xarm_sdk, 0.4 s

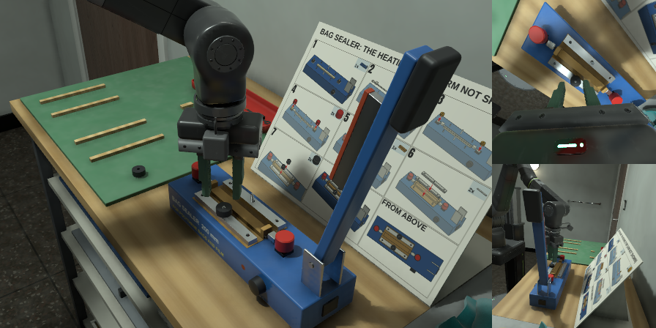R 268 505 111, 0 0 -100, 65 76 0, 34. Base. Camera 816 198 571, -70 45 -55, 53 85 1
arm.set_servo_cartesian([268.0, 505.0, 110.6, -179.9, -0.2, 139.6])
arm.set_gripper_position(266)
base.move(0.0, 0.0, 0.0)

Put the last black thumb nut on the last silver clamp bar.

arm.set_servo_cartesian([239.2, 500.1, 116.1, -179.9, -0.2, 156.8])
base.move(0.1, 0.0, 0.0)
